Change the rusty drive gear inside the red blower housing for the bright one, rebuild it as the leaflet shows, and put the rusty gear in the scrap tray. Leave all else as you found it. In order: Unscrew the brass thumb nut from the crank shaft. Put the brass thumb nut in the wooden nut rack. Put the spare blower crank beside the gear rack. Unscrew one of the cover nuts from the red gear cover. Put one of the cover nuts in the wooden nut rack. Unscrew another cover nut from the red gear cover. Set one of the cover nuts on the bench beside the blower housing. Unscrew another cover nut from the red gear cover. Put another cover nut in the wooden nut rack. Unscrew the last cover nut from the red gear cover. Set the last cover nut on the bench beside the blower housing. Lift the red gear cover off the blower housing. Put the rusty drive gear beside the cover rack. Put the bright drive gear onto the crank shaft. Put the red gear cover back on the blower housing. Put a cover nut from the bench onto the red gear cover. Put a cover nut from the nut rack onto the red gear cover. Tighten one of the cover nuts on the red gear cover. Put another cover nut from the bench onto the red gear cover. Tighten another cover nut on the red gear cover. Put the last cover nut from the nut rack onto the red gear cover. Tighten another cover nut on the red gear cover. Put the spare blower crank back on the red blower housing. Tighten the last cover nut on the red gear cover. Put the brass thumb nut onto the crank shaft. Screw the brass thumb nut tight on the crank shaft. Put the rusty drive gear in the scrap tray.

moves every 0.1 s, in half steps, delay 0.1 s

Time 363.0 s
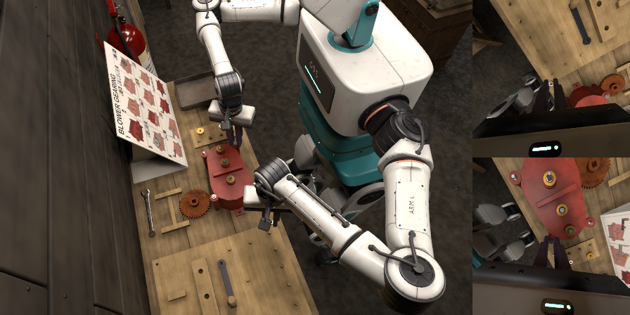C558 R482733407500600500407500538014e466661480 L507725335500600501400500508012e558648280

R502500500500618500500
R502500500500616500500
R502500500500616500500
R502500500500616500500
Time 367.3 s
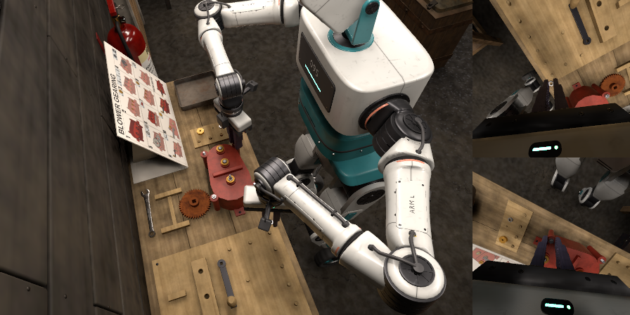C558 R482733406500600500567500425021e466667480 L507725335500600500400500508012e558648280

R500500500500384498500
R500500500500382500500
R500500500500382500500
R500500500500384500500
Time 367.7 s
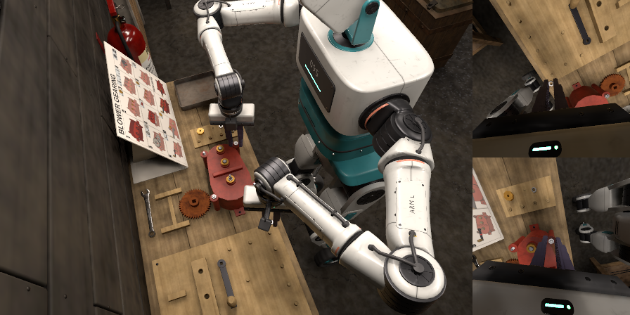C558 R482733407500600500600500504021e466666480 L507725335500600501400500508012e558648280

R500500500500384500500e498484498
R500500500500382500500
R500498500500382500500
R500500500500384500500
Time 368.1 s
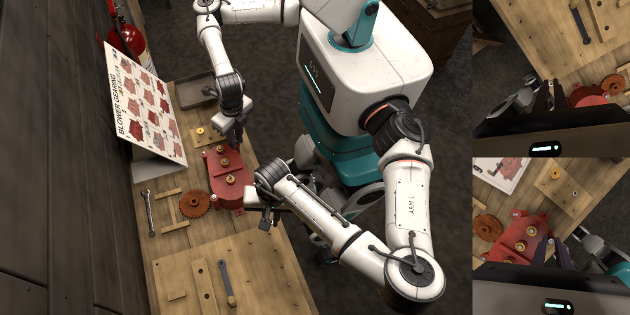C558 R482733406500600500560500580021e466663480 L507725335500600501400500508012e558648280

R500502500500384498500
R500500500500384500500
R500500500500384500500
R500500500500382500500
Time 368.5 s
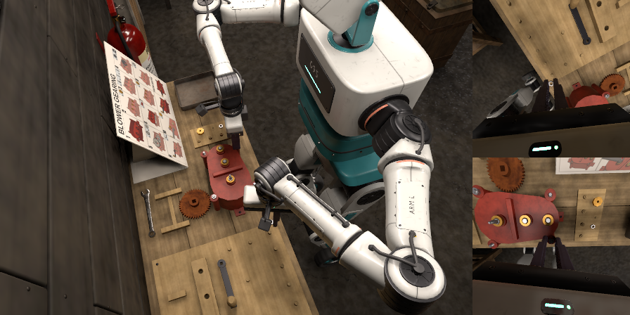C558 R482733407500600500476500597021e466662480 L507725335500600501400500508012e558648280

R500500500500382500500e500490498
R500500500500384500500
R500500500500384500500
R500502500502410500500
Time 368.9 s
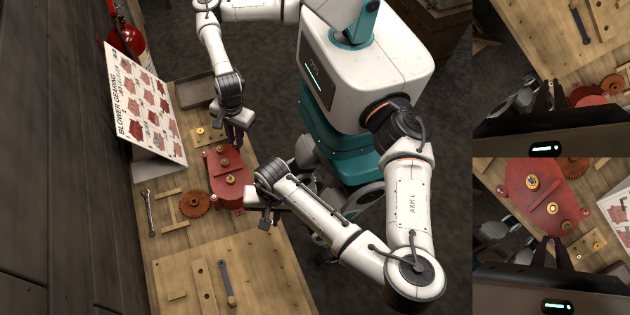C558 R482733406500600500409500543021e466661480 L507725335500600500400500508012e557647280

R500498500500456502500
hold
R500500500500500500500
hold
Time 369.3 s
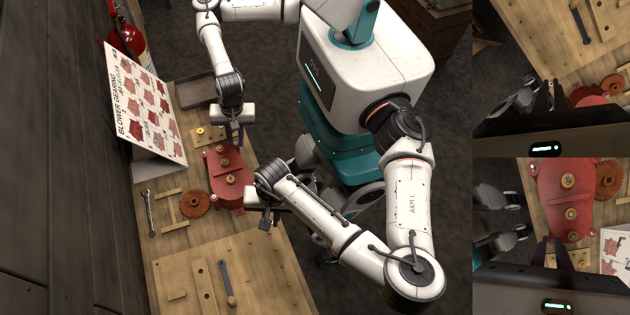C558 R482733407500600500400500502021e466660480 L507725335500600501400500508012e558647280

R500500500
R500500500500500500479
hold
hold
hold
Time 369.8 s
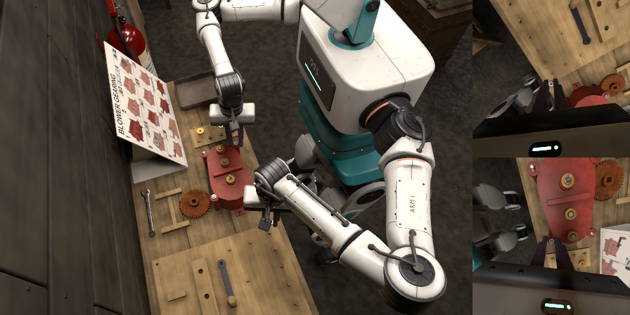C558 R482733407500600500400500502021e466660479 L507725335500600500400500508012e558647280

hold
hold
R500500500500526500500
R500500500500574500500
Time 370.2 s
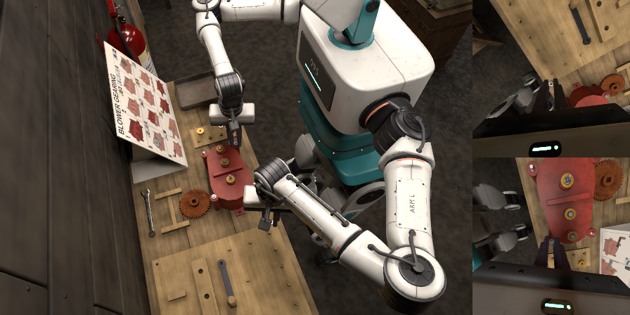C558 R482733407500600500400500505012e466660479 L507725335500600501400500508012e558647280

R500500500500606500500
R500500500500616500500
R500500500500618500500
R500500500500616500500
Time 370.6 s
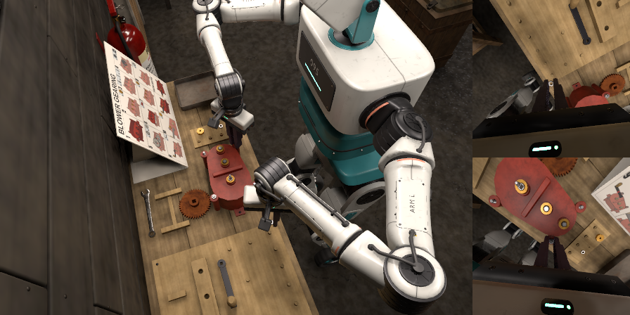C558 R482734407500600500433499574012e466662479 L507725335500600501400500508012e558647280

R500500500500616500500
R500500500498618500500
R500500500498618500500e501504504
R500500500500616500500
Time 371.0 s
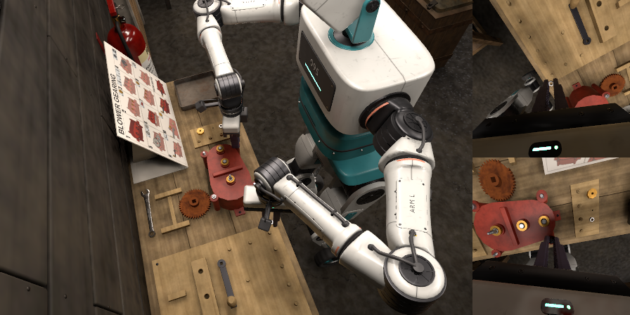C558 R482734407500600500515500599012e466664480 L507725335500600501400500508012e558647280

R500500500500616500500
R500500500500616500500
R500500500500616500500
R500500500500618500500
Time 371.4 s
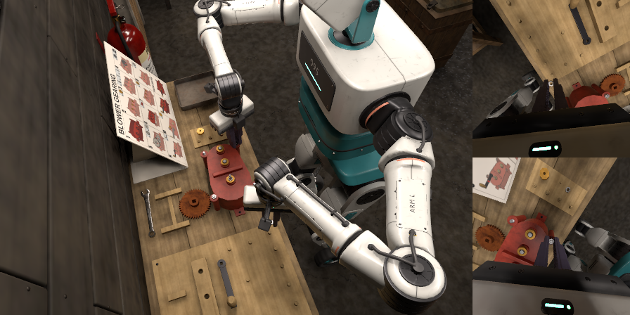C558 R482734407500600500586500552012e466665480 L507725335500600501400500508012e558647280

R500500500500618500500
R500500500500616502500
R500500500500616502500e500502498
R500500500500618500500
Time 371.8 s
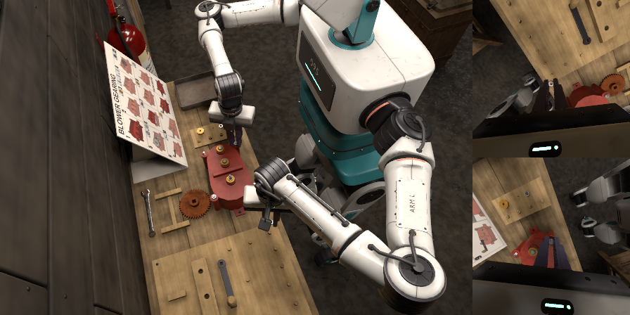C558 R482734407500600500594500466012e467668480 L507725335500600501400500508012e558647280

R500500500500618500500
R500500500500616500500
R500500500500616500500
R500500500500618500500
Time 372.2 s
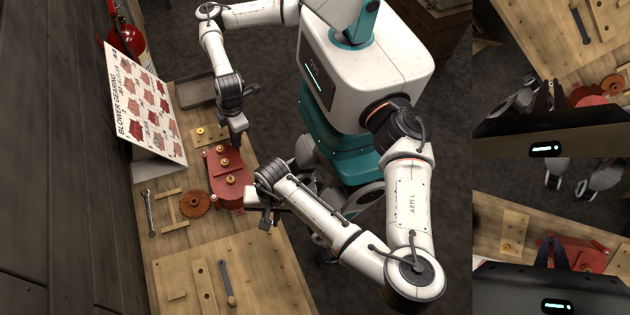C558 R482734407500600500533500406012e467670480 L507725335500600501400500508012e558647280

R500500500500618500500
R500500500502616500500
R500500500502616500500
R500500500500616500500
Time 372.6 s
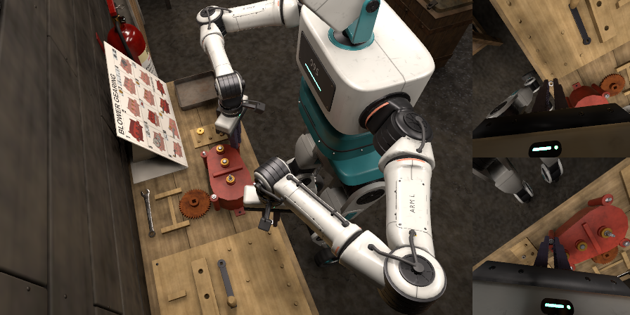C558 R482734407500600500448500415012e468673480 L507725335500600501400500508012e558647280

R500500500500590500500
R500500500500544500500
hold
hold
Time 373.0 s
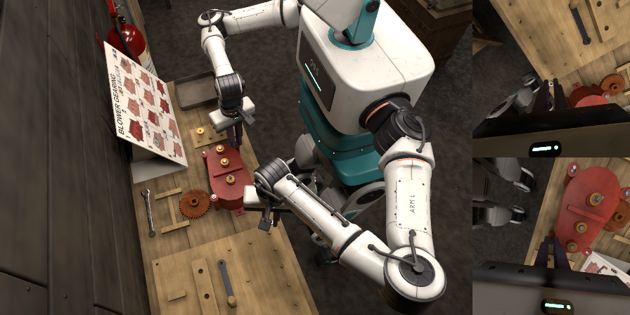C558 R482734407500600500412500452012e468675480 L507725335500600501400500508012e558647280

R500500500500500500515
R500500500500500500509
hold
hold
R500500500500492500500
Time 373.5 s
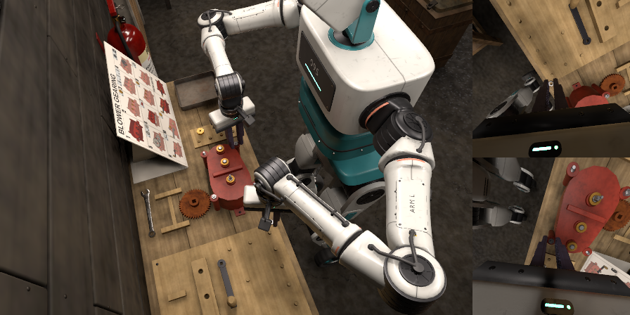C558 R482734407500600500412500453021e468675480 L507725335500600501400500508012e558647280

R500500500500452500500
R500500500500408500500
R500500500500388500500e496478501
R500500500500386500500
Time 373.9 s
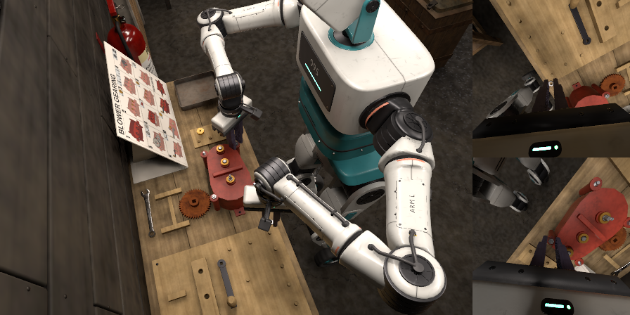C558 R482734406500600500443500418021e468674480 L507725335500600500400500508012e558647280

R500500500500386500500
R500500502500384500500
R500500500500384500500
R500500500500386500500
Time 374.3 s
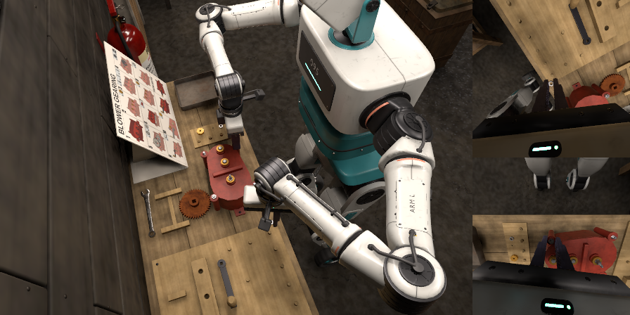C558 R482734407500600500526500403021e467670480 L507725335500600500400500508012e558647280

R500500500500386500500
R500500500500384500500
R500498500500384500500
R500498500500386500500
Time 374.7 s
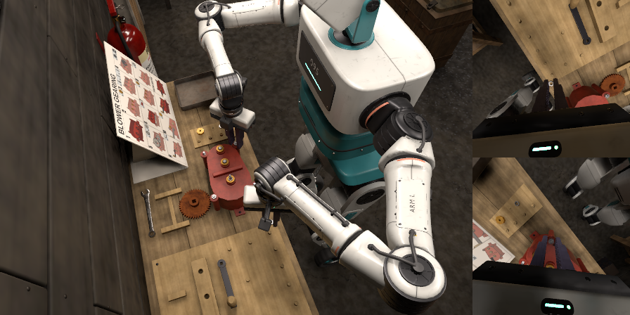C558 R482734407500600500591500458021e467668480 L507725335500600500400500508012e558647280

R500500500500386498500
R500502500500384498500
R500500500500384500500
R500500500500386500500
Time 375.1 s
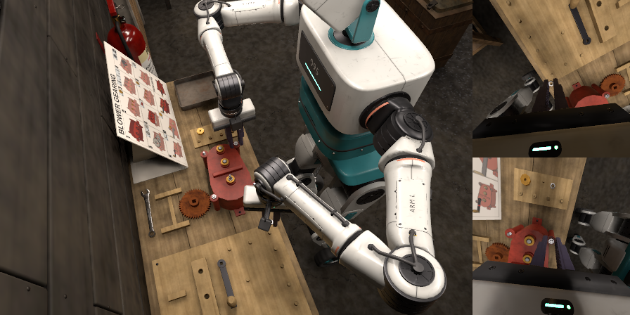C558 R482734407500600500590500543021e467666480 L507725335500600501400500508012e558647280

R500500500500386500500
R500500500500384500500
R500500500500384500500
R500500500500386500500e498482498
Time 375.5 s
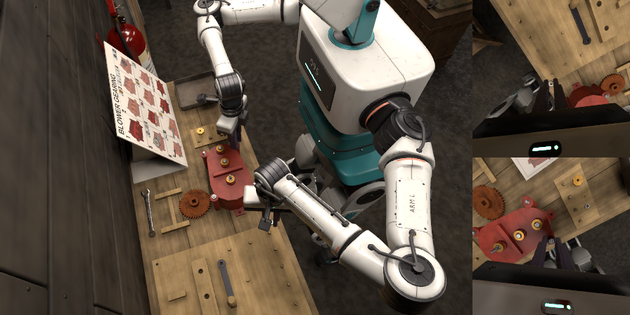C558 R482734407500600500525500597021e466665480 L507725335500600501400500508012e558647280

R500500500500386500500
R500500500500384500500
R500498500500384500500
R500500500502394500500
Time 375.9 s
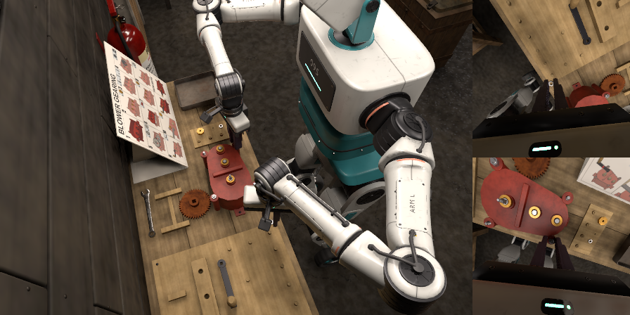C558 R482734407500600500442500582021e466662480 L507725335500600501400500508012e558647280

R500500500502434500500
R500500500500476500500
hold
hold
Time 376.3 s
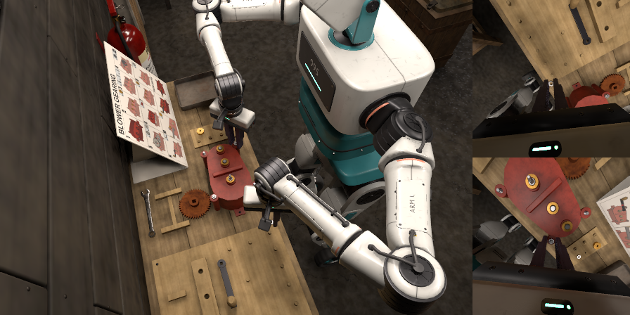C558 R482734407500600500415500552021e466661480 L507725335500600501400500508012e558647280

R500500500500502500479
hold
hold
hold
R500500500500506500500
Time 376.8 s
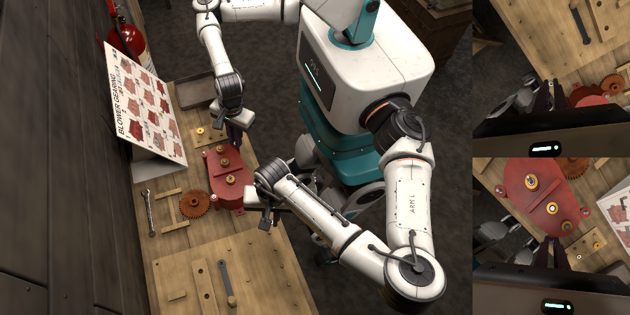C558 R482734407500600500415500553012e466661480 L507725335500600501400500508012e558647280

R500500500500544500500
R500500500500584500500
R500500500500600500500
R500500500500604500500
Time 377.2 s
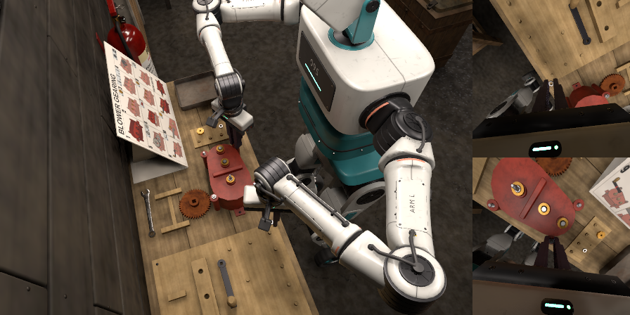C558 R482734407500600500436500577012e466662480 L507725335500600501400500508012e558647280

R500500500500604500500
R500500500500604500500
R500500500500604500500
R500500500500604500500
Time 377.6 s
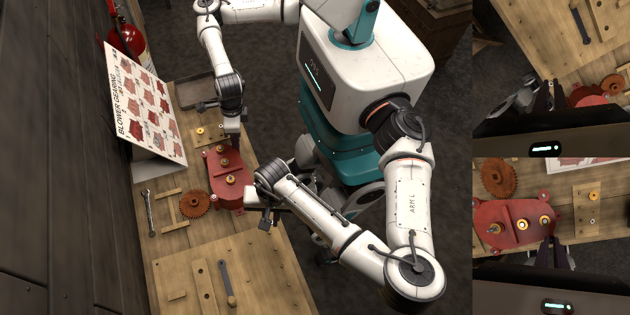C558 R482734407500600500510500600012e466664480 L507725335500600501400500508012e558647280

R500500500500604500500e500502500
R500500500500604500500
R500500500500604500500
R500500500500606500500
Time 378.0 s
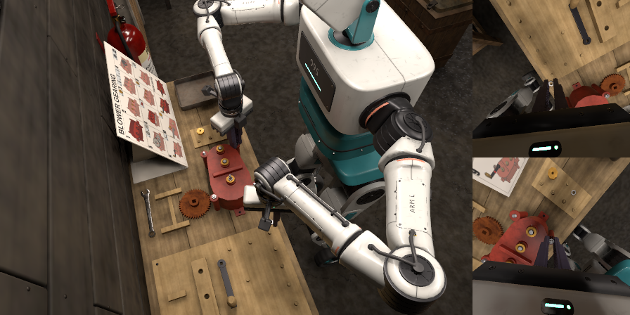C558 R482734407500600501577500563012e466665480 L507725335500600501400500508012e558647280

R500500500500606502500
R500500500500604502500
R500500500500604500500
R500500500500604500500
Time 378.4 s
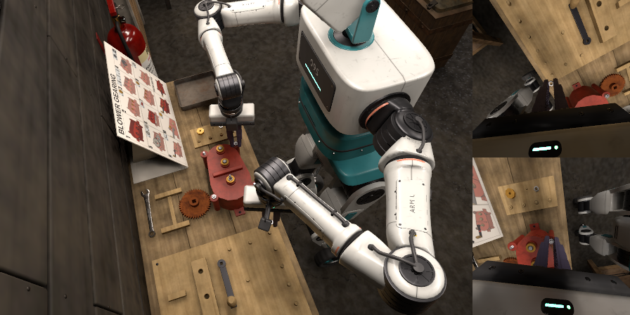C558 R482734407500600500599500489012e467667480 L507725335500600501400500508012e558647280

R500500500500606500500
R500500500500600502500
R500500500500562500500
R500500500500522500500
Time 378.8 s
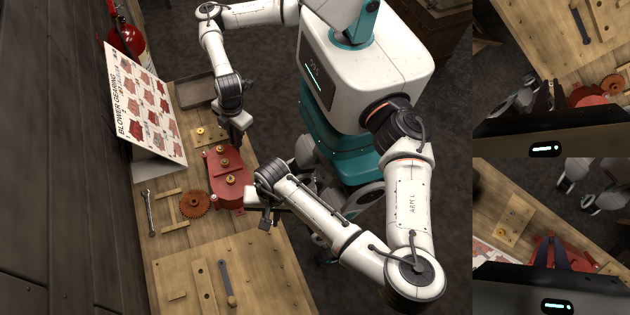C558 R482734407500600500564500423014e467670480 L507725335500600501400500508012e558647280

R500500500500506500500
hold
hold
R500500500500500500515
R500500500500500500511
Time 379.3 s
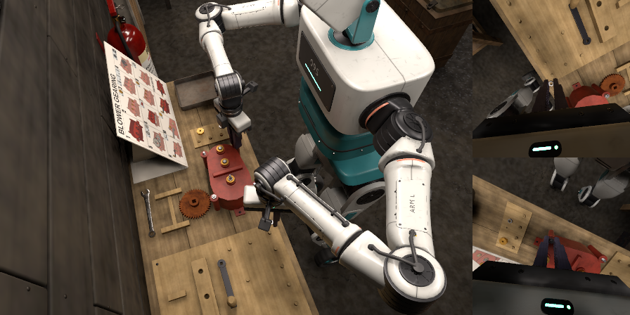C558 R482734407500600500556500417014e467670480 L507725335500600501400500508012e558647280

hold
hold
hold
hold
R500496500 L499500504
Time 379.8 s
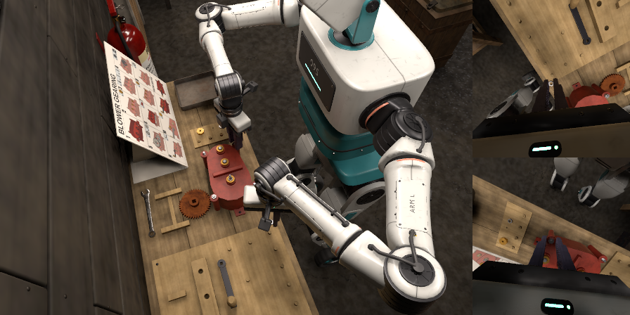C558 R482734407500600500556500417025e467670480 L507725335500600501400500508012e558647280

R500478502500496500500e497482504 L492498523
R497460507500484500500 L485498546500498500500
R487464526500450500500 L477496571
R479478545500418500500 L471496588
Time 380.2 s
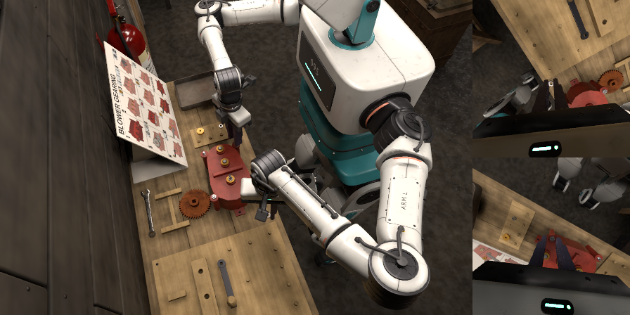C558 R482728408500600500564500423025e467667481 L505725342500600500400500507012e552646282

R476492554500402500500 L470494596500498500500
R474502554500398500500 L472496596e407482564
R474506552500396498500 L474506583500498502500
R476506554502396500500 L480516563
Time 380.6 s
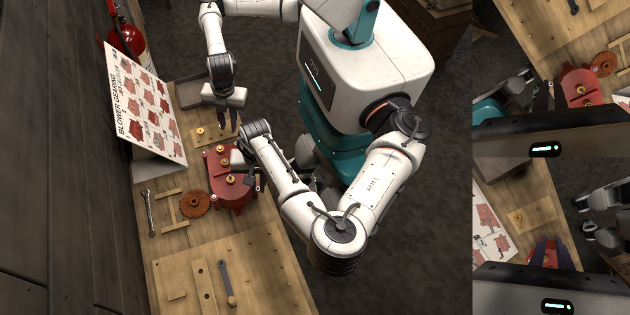C558 R476727419500600500599500486025e469664493 L498724363500600499400500506012e530642294

R476506554502396500500 L489526535
R476508552500396500500 L496530509
R477512547500398500500 L500520500
R480516543502396500500e519494538
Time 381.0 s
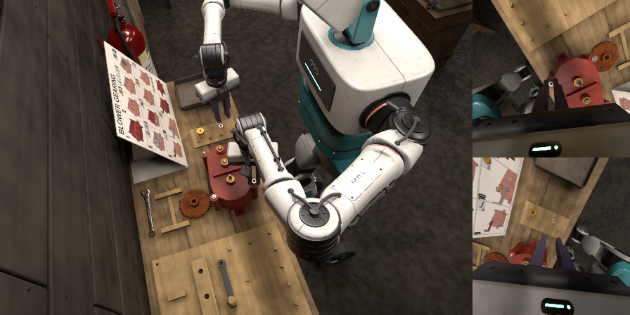C558 R471728431500600499580500560025e474664505 L496730369500600499400500505012e522644301

R483524537502396500500e517496530
R485530528500398500500
R493542517500398500500
R495550507500400500500
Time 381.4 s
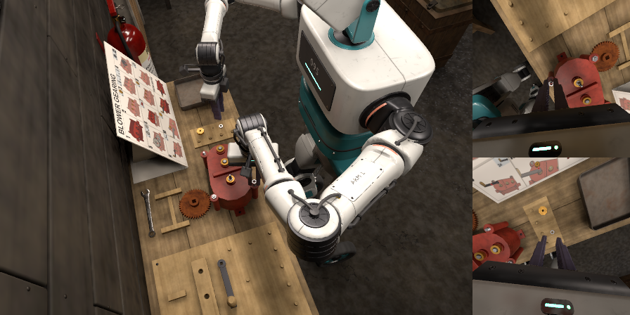C558 R467734438500600500515500599025e478664512 L496730369500600500400500505012e522645301

R499548504502412500500
R500538500500430500500
R500522500500460500500
hold
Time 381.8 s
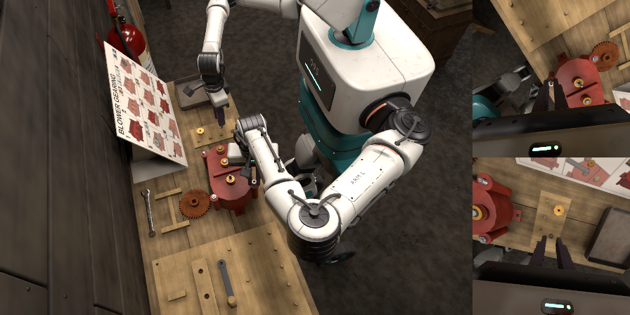C558 R467744439501600500456500590025e478667513 L497730369500600499400500505012e522645301

hold
hold
R500518500 L500504500
R500534500 L500506500
